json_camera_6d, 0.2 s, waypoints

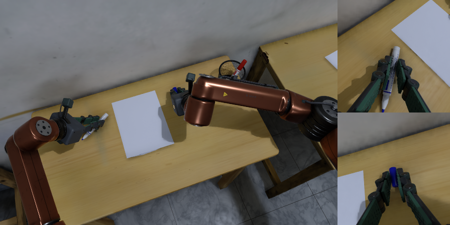R 31 -75 1039, -21 -27 94, 95 -28 13, 15. L -256 32 993, 39 -9 92, 78 56 -27, 14. Camera 935, -1 -43 -90
{"right": {"position": [0.031, -0.075, 1.039], "rotation": [-0.230, -0.920, -0.316, 0.951, -0.282, 0.127], "gripper": 0.015}, "left": {"position": [-0.256, 0.032, 0.993], "rotation": [0.488, -0.824, -0.287, 0.783, 0.559, -0.273], "gripper": 0.014}}

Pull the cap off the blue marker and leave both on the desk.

{"right": {"position": [0.031, -0.073, 1.041], "rotation": [-0.231, -0.920, -0.316, 0.951, -0.282, 0.127], "gripper": 0.035}, "left": {"position": [-0.256, 0.032, 0.994], "rotation": [0.487, -0.824, -0.288, 0.783, 0.559, -0.273], "gripper": 0.036}}
